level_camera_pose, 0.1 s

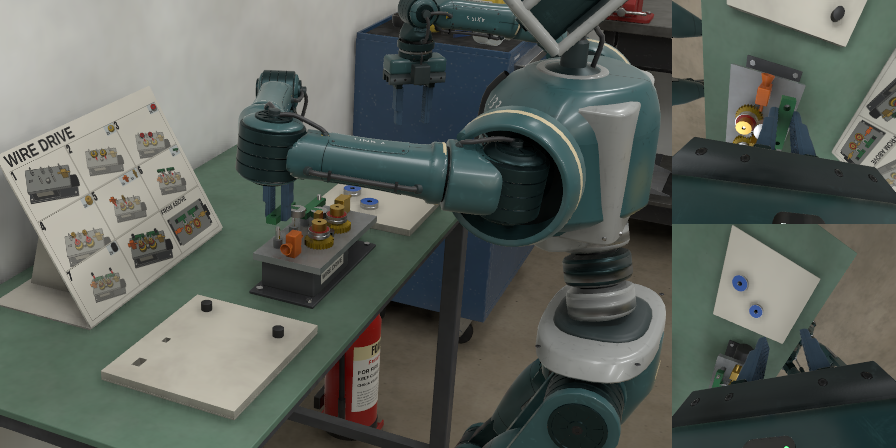R 162 605 1847, 0 100 0, 97 0 26, 45. L -79 668 1524, 0 100 -1, -93 0 37, 17. Base. Camera 791, 1 41 91, 100 -3 0
R540651712500600500597500526045 L480667631500600499407500537017 B500500500

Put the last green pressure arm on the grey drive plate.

L481668635500600500409500542000
